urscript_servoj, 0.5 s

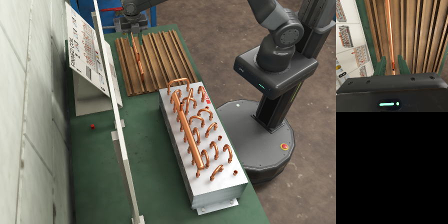R joints 31 51 62 0 68 -101, 551 -376 134, -1 0 -100, -94 35 1, 30. Torso joints 456. Base. Camera 1034 532 926, -37 -50 -78, -81 58 1
servoj([0.5468, 0.8815, 1.0754, -0.0014, 1.1904, -1.7567])
rq_move(185)
set_torso([0.456])
set_base([0.000, 0.000, 0.0000])

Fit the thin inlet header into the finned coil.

servoj([0.5488, 0.8906, 1.0842, 0.0002, 1.1695, -1.7593])
set_base([0.000, 0.000, -0.0001])
